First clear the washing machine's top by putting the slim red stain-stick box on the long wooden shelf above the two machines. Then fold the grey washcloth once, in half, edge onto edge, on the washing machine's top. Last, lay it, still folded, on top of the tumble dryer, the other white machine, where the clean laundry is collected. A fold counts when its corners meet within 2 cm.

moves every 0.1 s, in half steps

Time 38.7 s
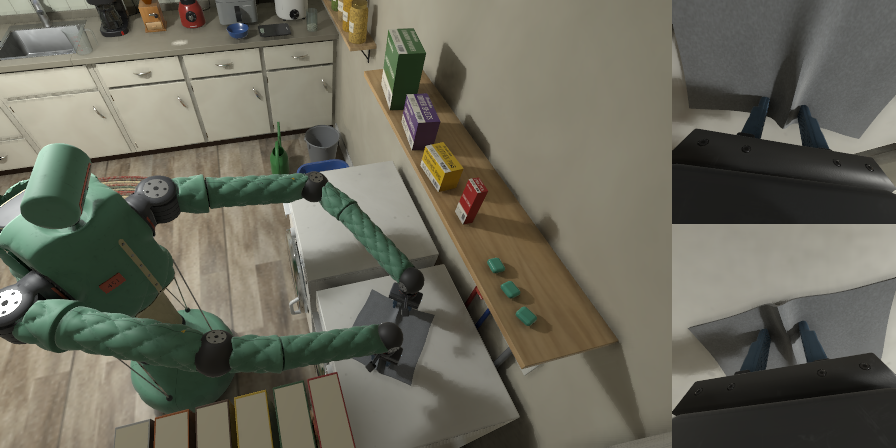C552 R547829356500600500409500542041e424743332 L570829405501600500409500542041e482756496

R491502499501498498493 L497502501500498500492
R491502499500500500500 L497504501500500500500
R493502500500502500493 L496504500500502500494
R493502500500500500500
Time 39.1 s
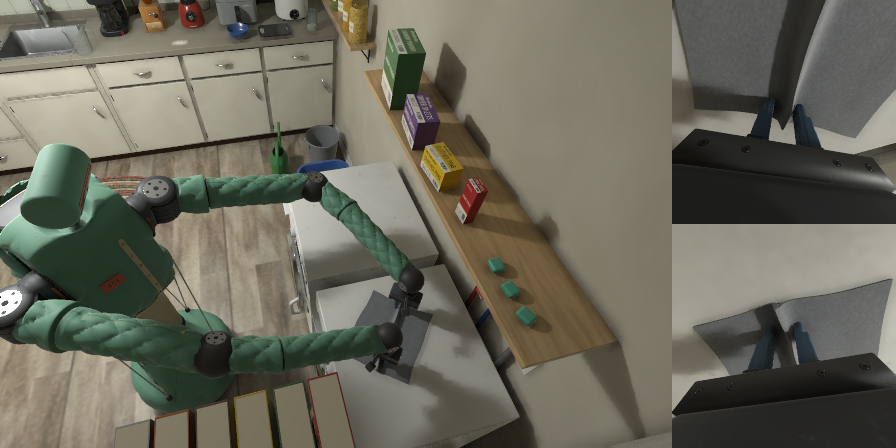C552 R547829356500600500409500542027e424742331 L570829405501600500409501542028e481756496

R491502499500498500492 L496504502502498501492
hold
R494504499500502500492 L497504501500502500490
R494502499500500500500 L497504501500502500490
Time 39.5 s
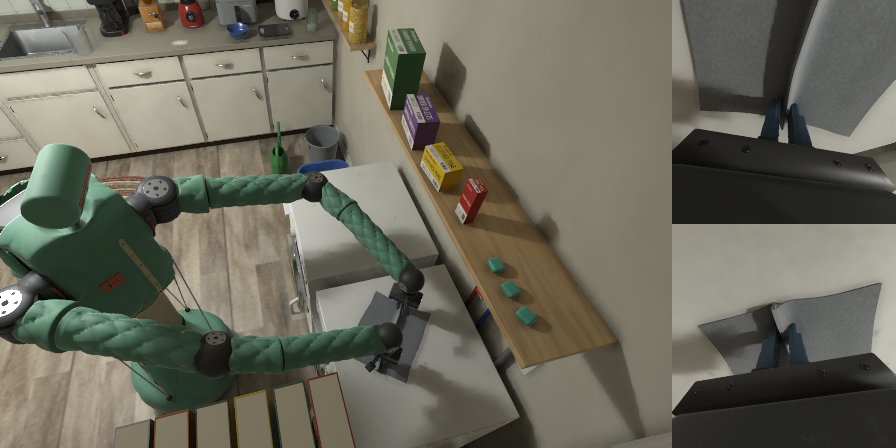C552 R547829356500600500409500542013e424742331 L570829405500600500409500542012e482756496

R493502500500498500493 L497504501500498500494
R494504499500500500494 L496504500500498500494
L497504501500502500500
L497504501
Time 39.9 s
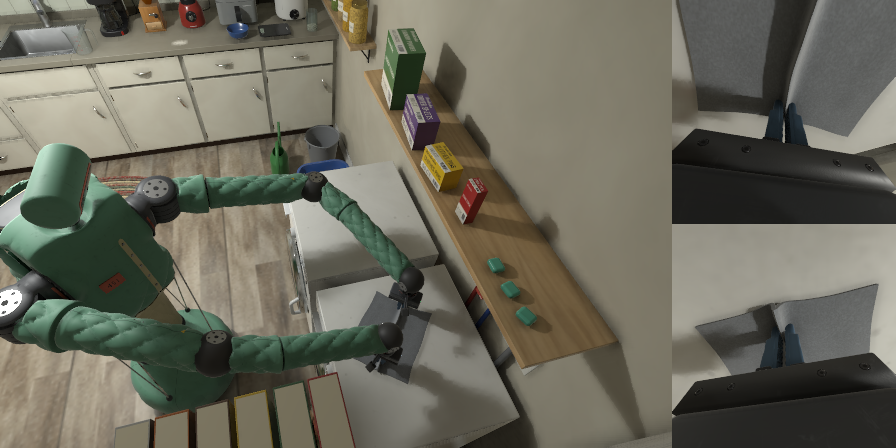C552 R547829356500600500409500542006e424743332 L570829405500600500409500542005e481756496

R493502500
L497504501502500501490
hold
hold
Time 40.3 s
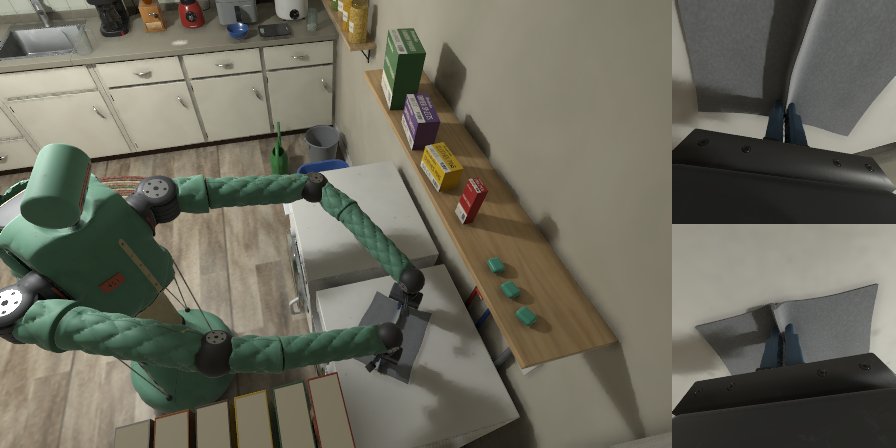C552 R547829356500600500409500542006e424743332 L570829405500600500409500542005e482756495

R498486496498502496500 L501486498499500497500
R506466494497502493500 L508466495499500495500
R512442491496500491490 L514444492497500493500
R514424488496500488500 L518424490495500492500
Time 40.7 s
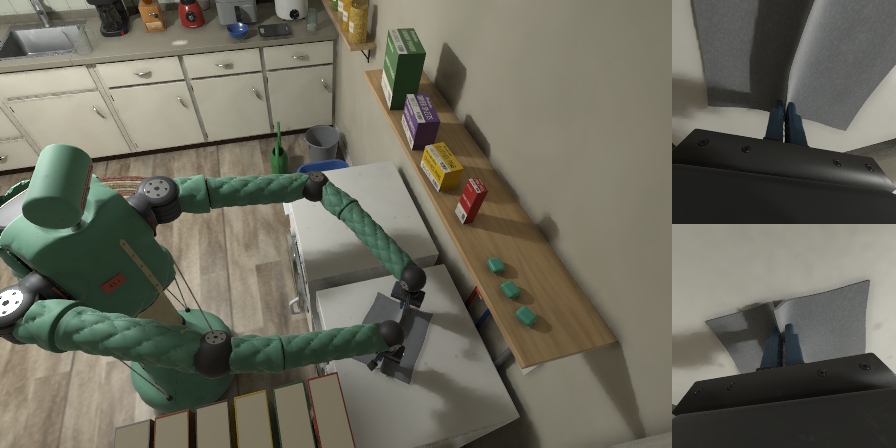C552 R549824355504600498409504542006e424738330 L572824404503600499409503542004e482754496

R516412484493502484500 L520412486495502490500e511474474
R517414487492502486500 L522412487496502488500
R523412486494500487500 L527410486496500488500
R524418487496500491500 L529418487496500491500
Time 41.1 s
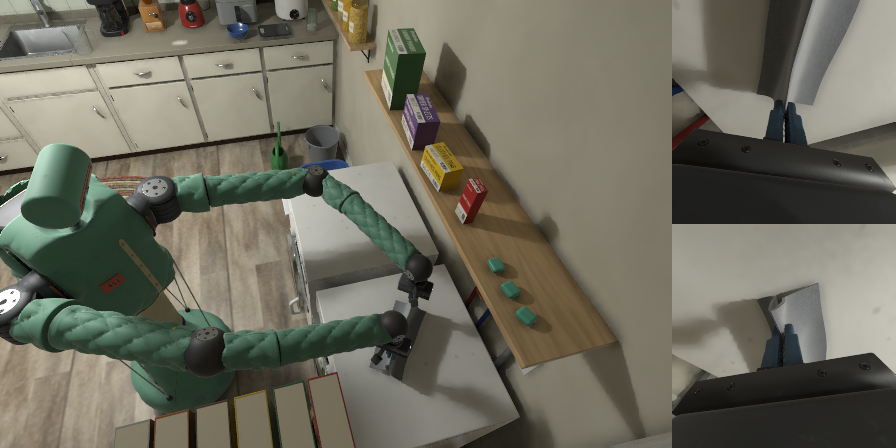C552 R554805352513599494411515542005e423727328 L578805402510599495410511542004e483747495

R523426486497500493500 L527428486496500491500
R515440490 L521440489496500491500
R508456502499498497500e514556578 L511460493
R499468506e513572564 L506474494e507494469
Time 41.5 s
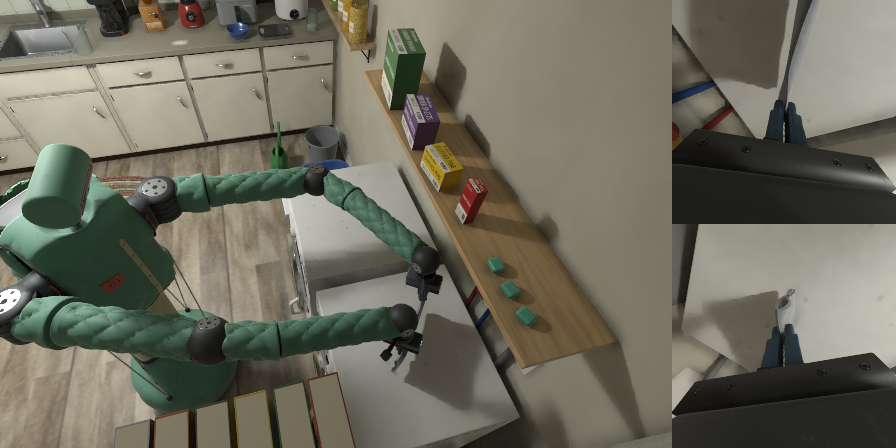C552 R560792351516598493411518542005e424726334 L583793399515599493411517542004e483743493

R491488492e512580554 L503482495499500497500e506498471
R484506481500504500500e509570547 L498488496e505504475
R477526491e506548536 L488508500
R474528505498500499500e504536521 L480520507e498520496
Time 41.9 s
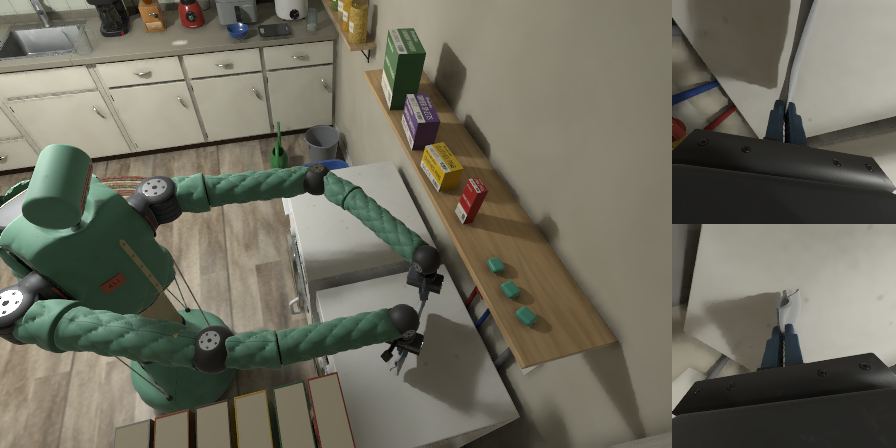C552 R560793350515599493411517543005e424735331 L583793399516598493411518542004e484743493

R469524512 L471528513
R458530519 L460528520
R447536522 L446538524
R442528526 L443528524
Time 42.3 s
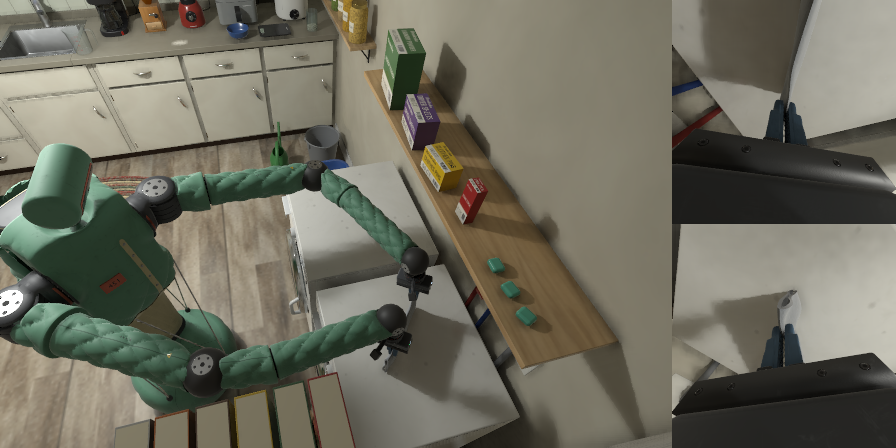C552 R552800353516598492411518542005e421739317 L575800403516598493411518542004e481746502

R440528527 L441528525
R441532525 L441534528
R446536524 L448536525e488514528
R451544524 L450542521
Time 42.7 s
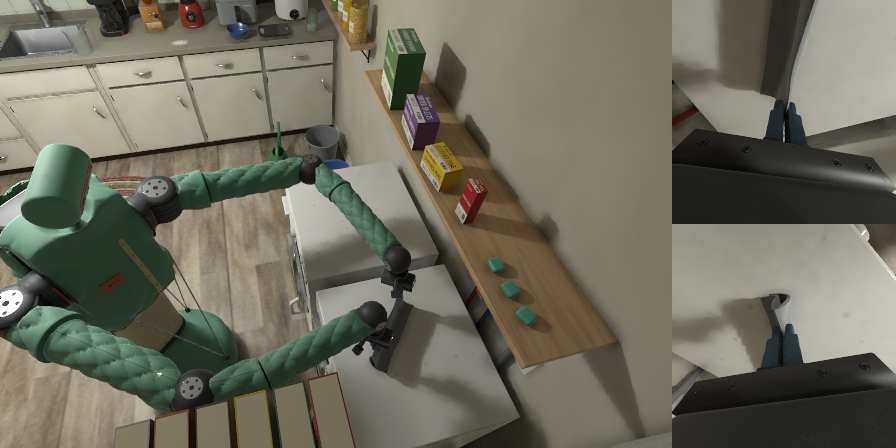C552 R540807359516598492411518542005e417742305 L563808408516598493411518542004e476748513

R455550520 L454548519
R456552518 L456554518
R457552517 L459552518
R459548518 L461546519
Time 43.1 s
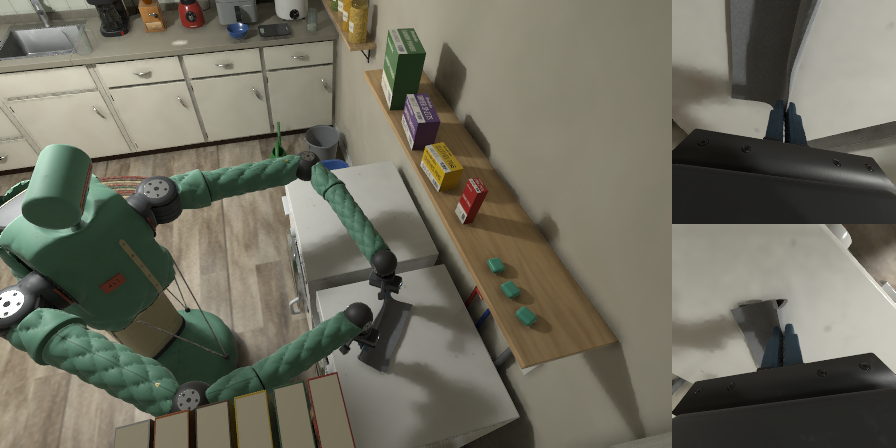C552 R531819363516598492411518542005e415748300 L554819412516598493411518542004e472752520

R463538515 L465536516
R471524510 L469526512
R477516507 L479516508
R483510506500500500511 L483510506500500500511
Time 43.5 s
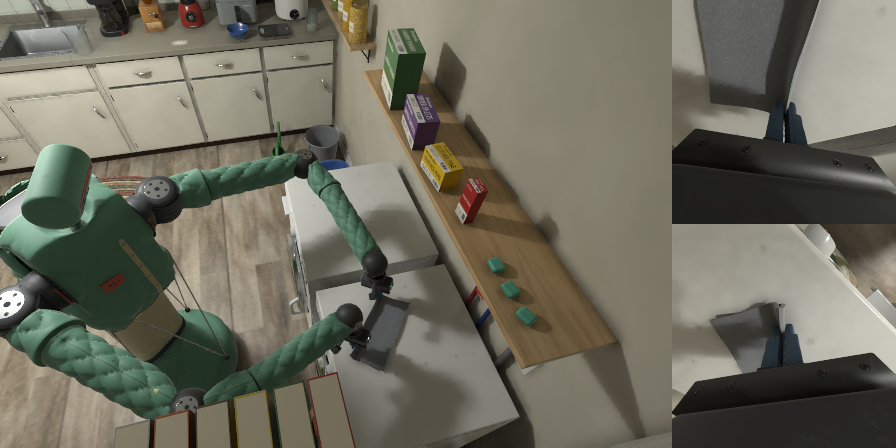C552 R525826366517598492411518542005e413751297 L548826415517598493411518542005e470754525

R488504504 L488504504
R488498504502500501523 L488498504500500500526
R485494505 L485496505
R483490506500500500514 L483490506500500500518
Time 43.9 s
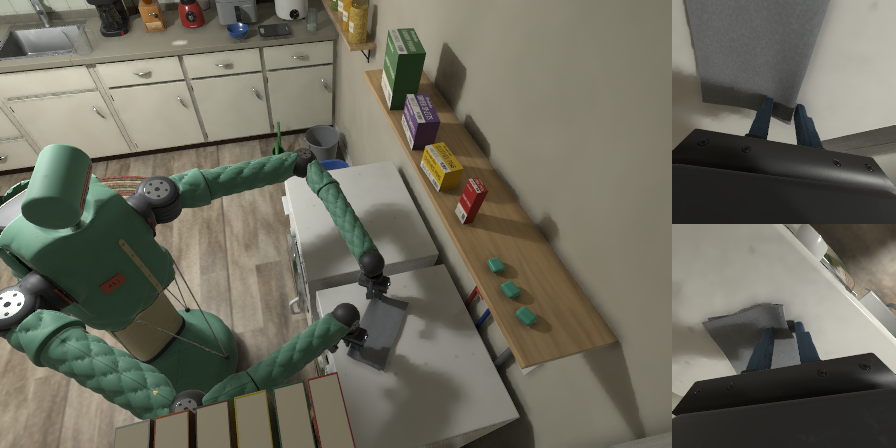C552 R523827367516598493411518542030e412752296 L546827416517598492411518542031e469754527

R481488508 L481486508
R483482506500500500508 L481480508500500500508e502494497
R483472506 L484472504
R488464504 L487464502
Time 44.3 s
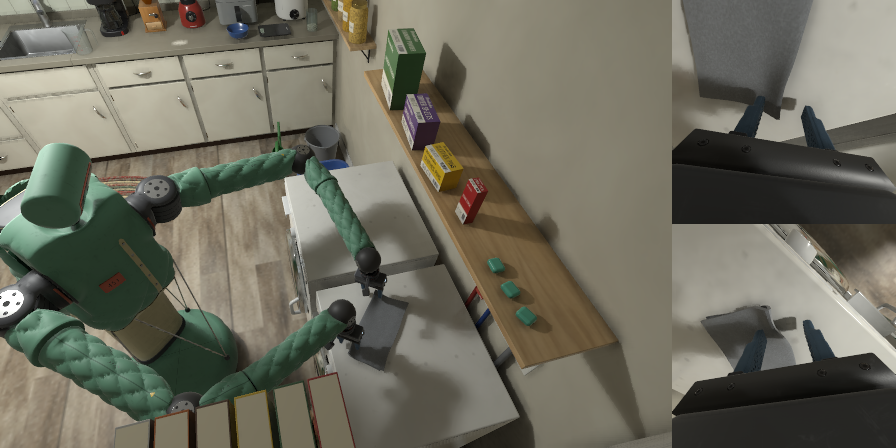C552 R520823369516598492411518542052e412749294 L543823418517598492411518542052e467752529

R493460500 L492460502
R497462501 L497462501
R497472501 L498472499
R497484501 L498482499
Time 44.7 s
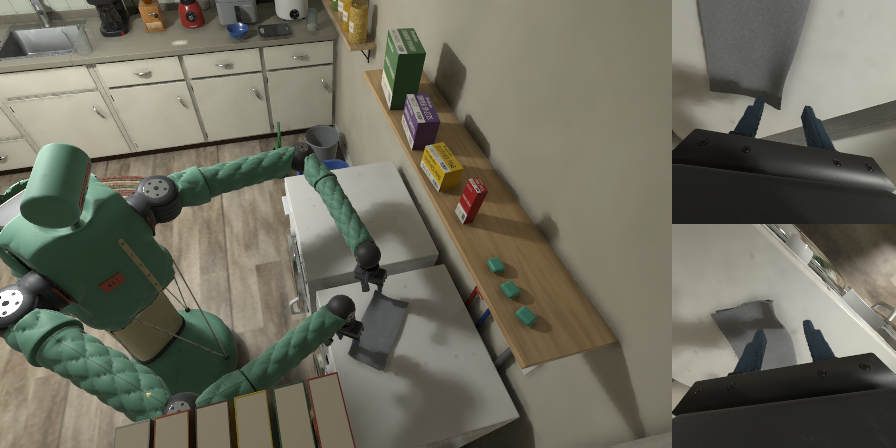C552 R519817369516598492411518542052e412745294 L542817418516598492411518542052e467750530

hold
hold
hold
R502506497502500501508 L502506497501500503508
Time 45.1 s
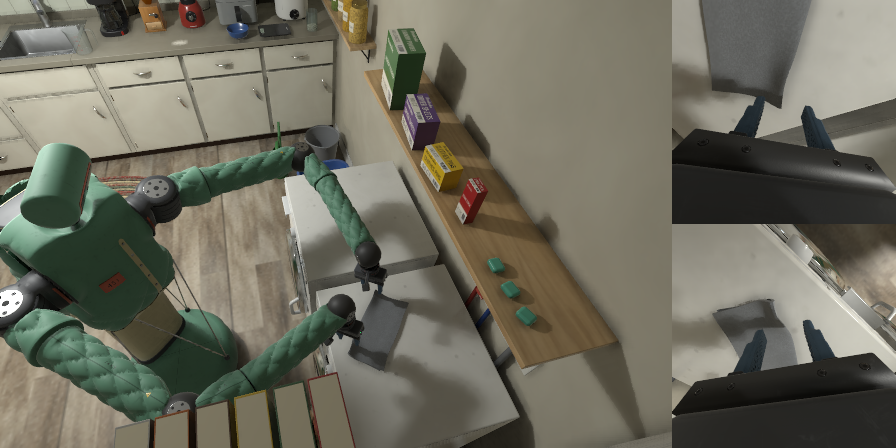C552 R519816369516598493411518542052e412745294 L542816418516598492411518542052e467750530

R511522490502500504500 L512522488503500507500
R519538484503500507500 L519536484505500508500
R523544481502500508500 L523544481505500508500
R516540484503500507500 L517540487
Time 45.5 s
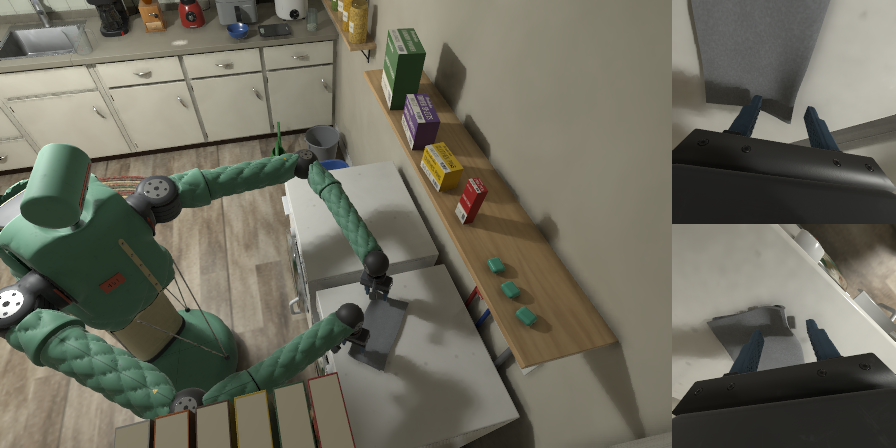C552 R524825366511599495410512542060e413750297 L547825415510599495410511542060e470753523

R507534492 L507534492501500503500
R498520499 L498522499
R496508500 L497510498
hold
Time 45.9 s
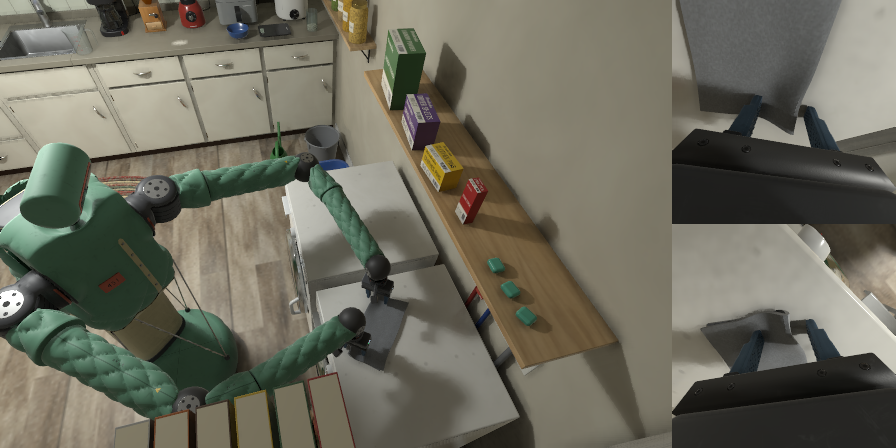C552 R525829365510599495410511542060e413753299 L548829415510599495410511542060e471755521

L497504498
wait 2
R497504498
hold
R499502497498500499491 L498504496499500497491
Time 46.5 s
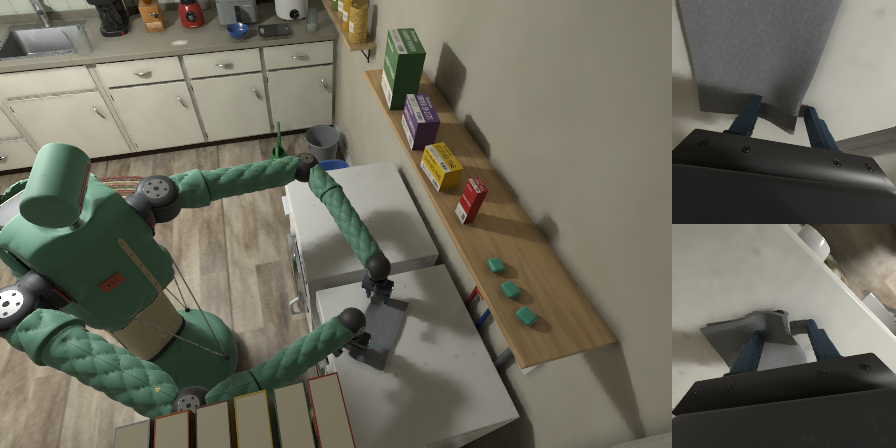C552 R525829365510599496410511542060e413753299 L548829415510599495410511542060e472755521

R502502497498500496500 L502504497
R506502494497500493483 L506502494498500496482
R509502493497500493500 L510502492497500493500
R510502492497500493490 L507500492495500492490
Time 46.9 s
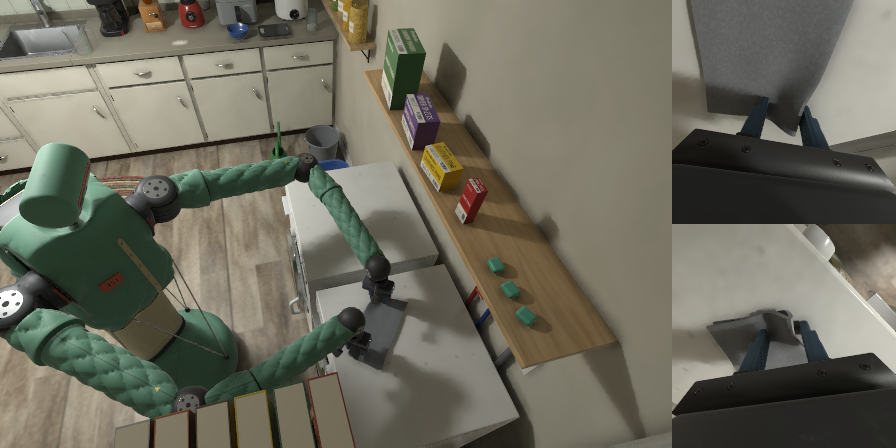C552 R526829365513599494410514542043e414753299 L549829414512599495410513542043e472755521

R511502493496502491500 L508502495496500491500
R509500493496502491490 L508500495496500491490
R509500493496500491500 L508500495495500492490
R509498493498500492490 L508500495497500493490
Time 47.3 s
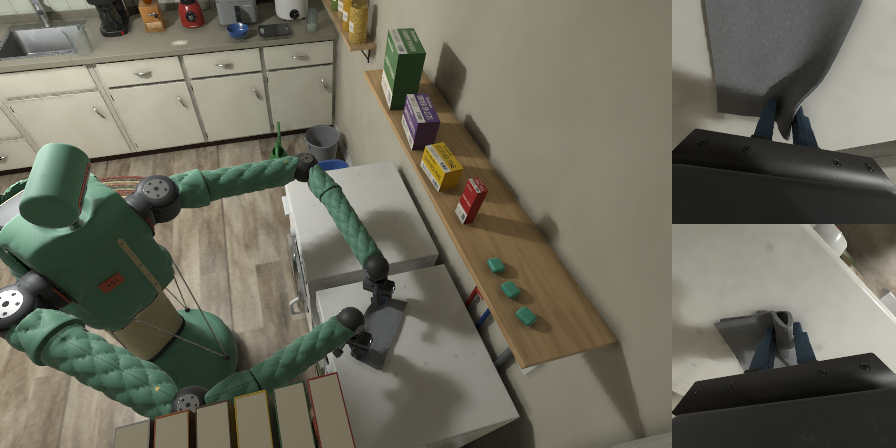C552 R528829364518598491411520542026e413752299 L551829413518598491411520542022e471756522

R510498492497500493500 L506500494497500493490
R507498492497500493491 L506500494497500493490
R505498496497500493491 L505500496499500495492
R502500497498500496493 L502500497499500497493
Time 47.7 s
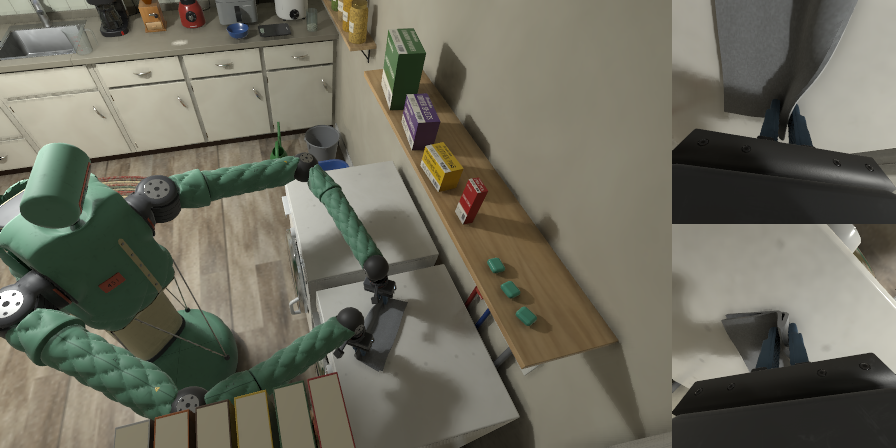C552 R530828363523597489412525541014e413751298 L553829412522597489412525541009e471756522

R499500497499500497493 L499500497499500497495
R499500497500500500494
R498500499500500500494
R498500499500502500494
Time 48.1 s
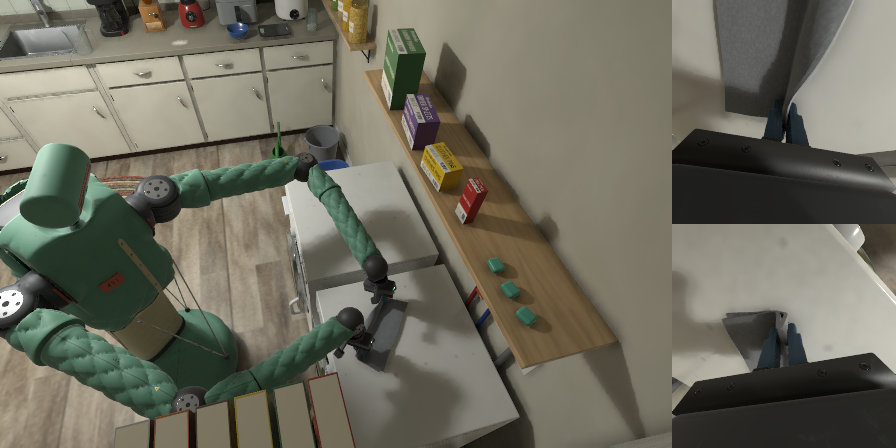C552 R531828362524597489413526541011e413751298 L554829412524597489413526541007e471756522

R497500498
R497500498500500500500
hold
hold
R505484496500498500500 L501484498501498503500
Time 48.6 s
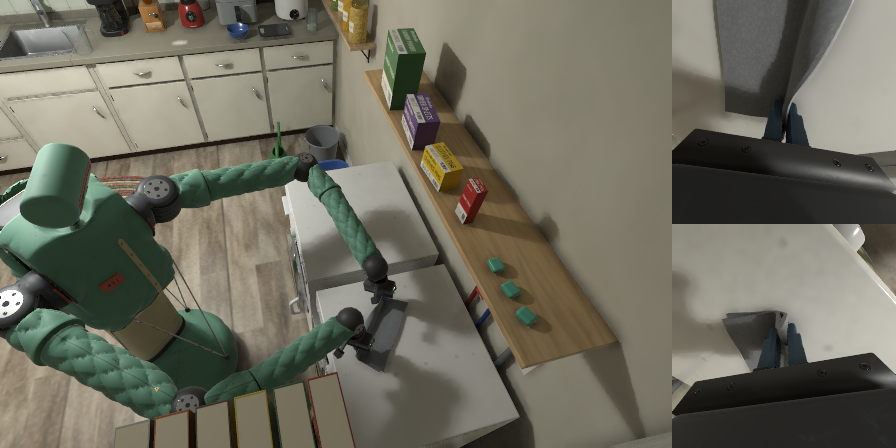C552 R531828362524597489413526541011e413751298 L554829412524597489413526541007e471756522

R514466492500496500500 L508466495501496503500
R522446487498494499495 L512446491500494500500
R526434483499492497500 L513432489500492500500
R531422484499492497500 L515420490502490501500
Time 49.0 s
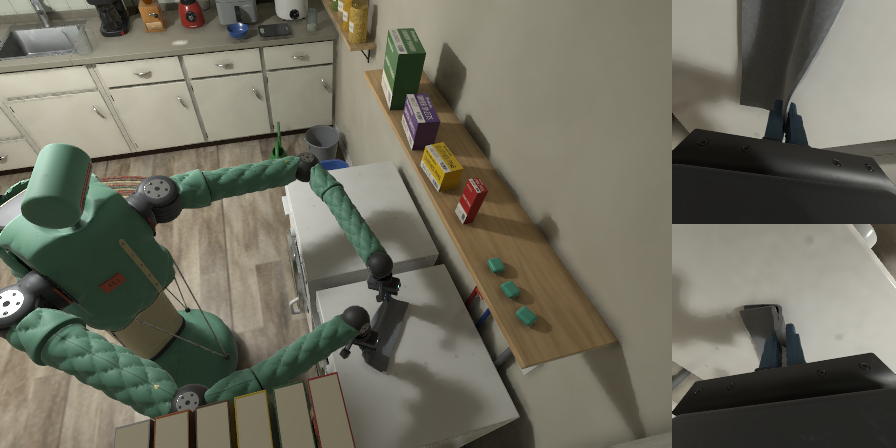C552 R536819360525596490411527537008e414746299 L557819410523597490411525537006e472754520

R533418485499490497500 L517416491502490501500
R533418496498490496500 L514418504502490501500e514478476
R532418510498488496500 L509418517500488500500e508472491
R520436540501484494500 L495434544499484502500e494484515
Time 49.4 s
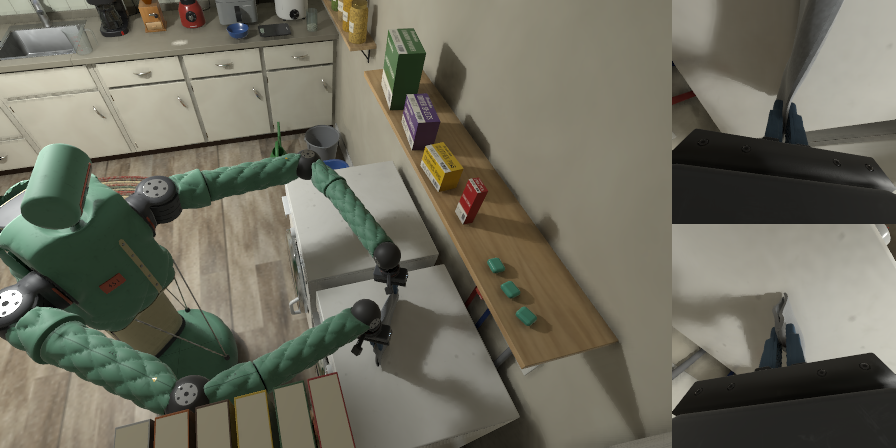C552 R543802359527596491409529530008e416738303 L560802411523597493408524531006e473748519

R507454562505482491500 L482454566501482503500e481494535
R496476577505482491500 L472476579501484503500e474496547
R489492580504484493500 L465490582501486503500e472496551
R488496579504486493500 L465496582501488503500
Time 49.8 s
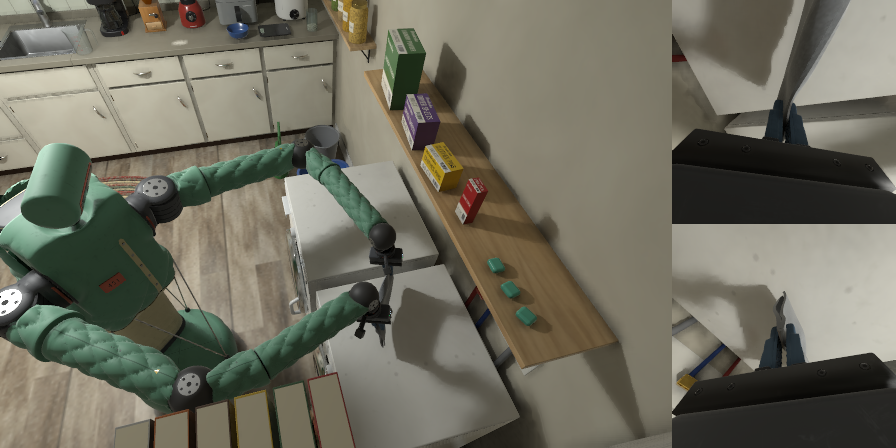C552 R544796375533594498408533519008e418737307 L555796427522597495405523519006e467745532

R488498579506486494500 L466496580501490503500
R487494581507486492500 L465496582499488502500
R485498584505486491500 L464498583499488502500
R486496582504486493500 L464496583501488503500
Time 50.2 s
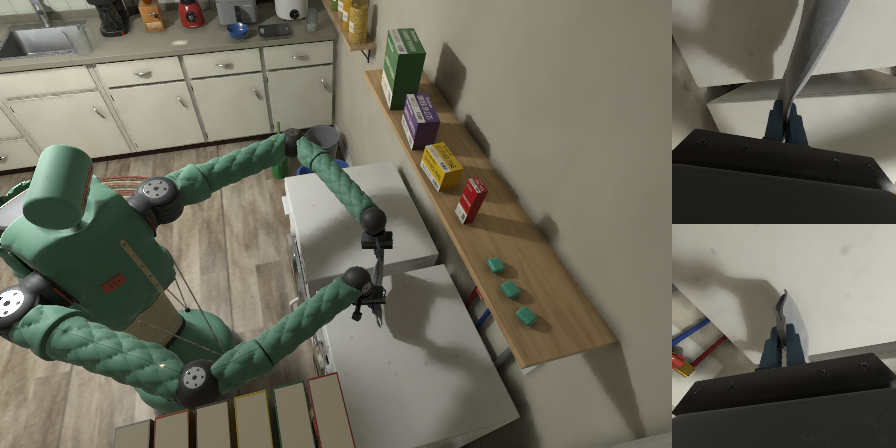C552 R542796392538592505408537511008e420739312 L548797445521598497403522512006e456744546

R487496581506486494500 L465496582501488503500e458492547
R487498581506486494500 L466498580502488501500e460488544
R485498580504488493500 L465498582502488501500
R485500584504488493500 L464498583501488503500
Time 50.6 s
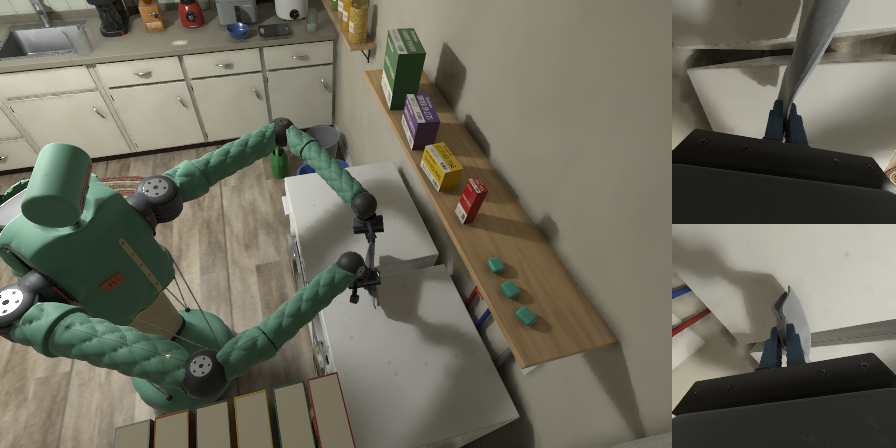C552 R539797411541590512409541503008e422740319 L541797463521598499402521503006e444741558

R487494581504486493500 L466494580499488502500
R485496580506486494500 L466496580499488502500
R484496581507486492500 L464496583501488503500
R485496580505486491500 L465496582501488503500
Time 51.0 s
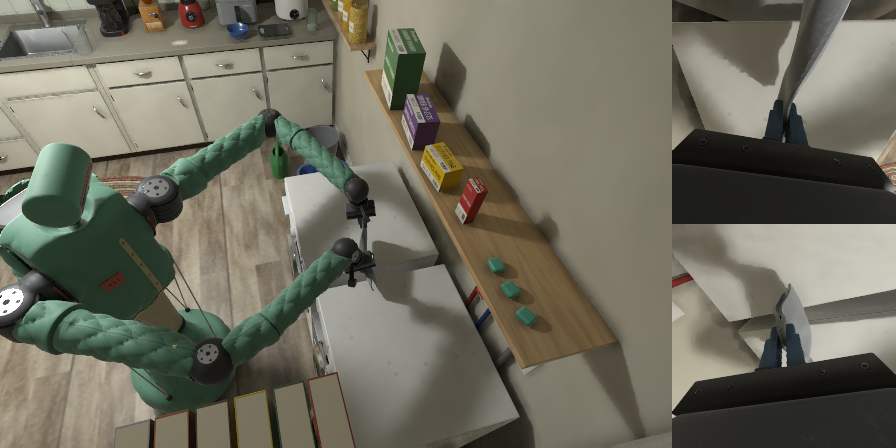C552 R537797428544588520411545495008e423742326 L534797481519598500402519495006e431738569

R486496582504486493500 L467496583501488503500
R487496581504486493500 L465496582499488502500
R486496582506486494500 L465498582499488502500
R485494580506488494500 L465496582502488501500
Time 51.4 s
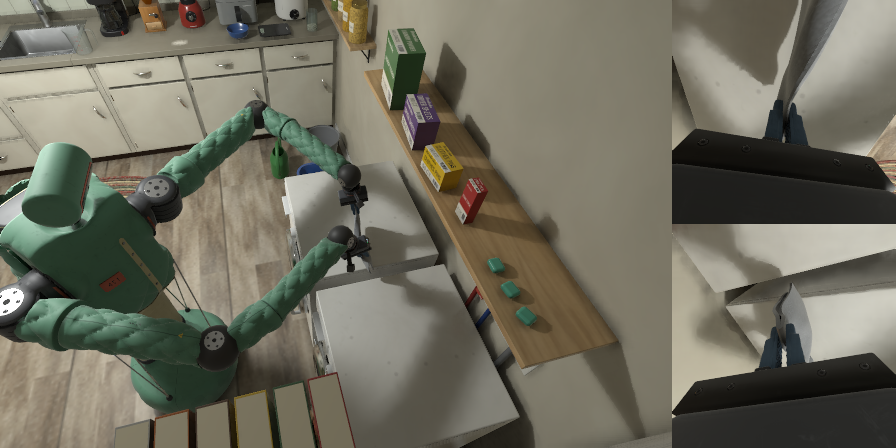C552 R534797446545585527414550488008e425744336 L527797499518598502403518486006e418735577

R484496581505486491500 L464496583502488501500
R479498578505484491500 L460498579501486503500
R473504568505484491500e501516545 L455504571501486503500
R457516549e501512526 L442518549499490502500e453492521
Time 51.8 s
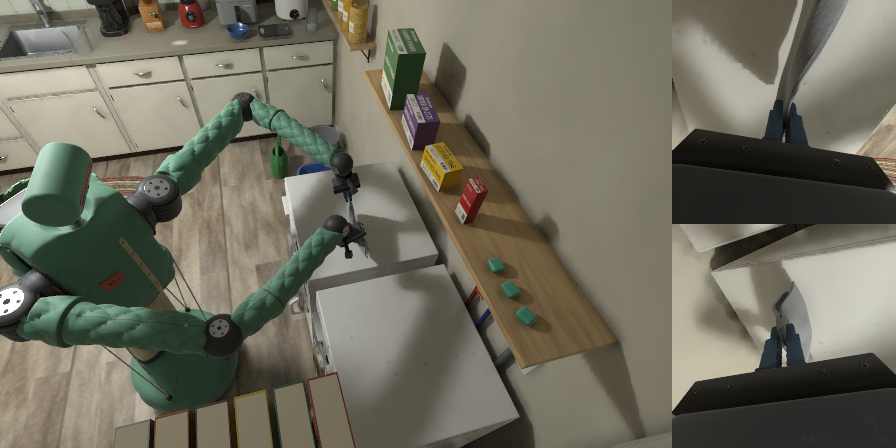C552 R530797463547581535419555480008e426746344 L519798516516599504404517477006e404731584

R438530526501496498500e498520503 L429530525
R427540501e494528478 L424538503
R425542485e493526465 L424542487502500501500
R429544478502500501500e495526469 L428544480
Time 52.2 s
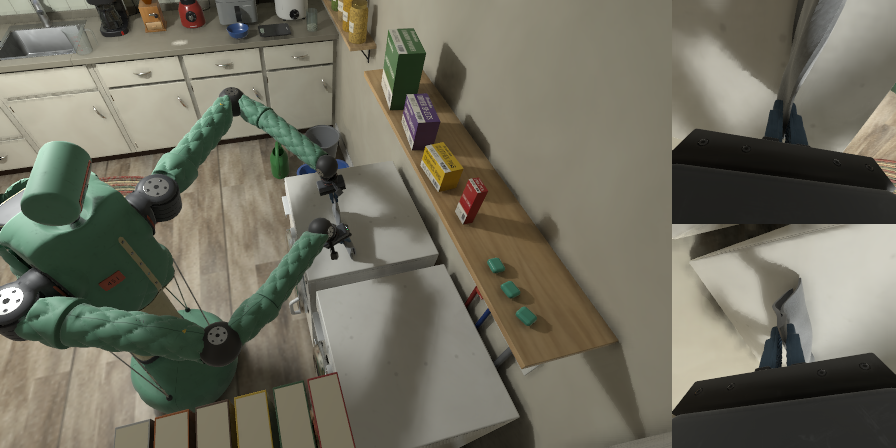C552 R516805465547580536420556479008e425748337 L503806518516599504405517476006e392729588

R430550481 L427550482
R435558484 L435556484
R438560486 L441558486
R449552488 L447552487
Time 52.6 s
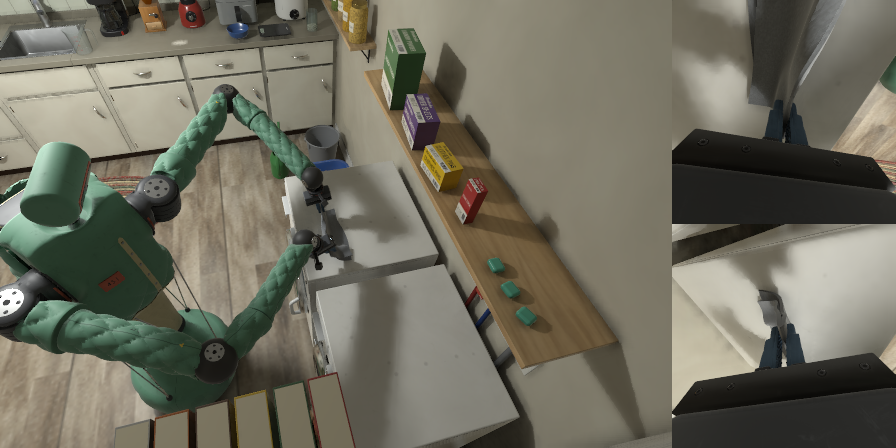C552 R502818462547580537420556480008e423754328 L489819515516599505404517476006e387726589

R458542489 L457540490
R467528489 L467526492
R475516492500500500510 L474516494498500499510
R481508496 L481506496500500500508
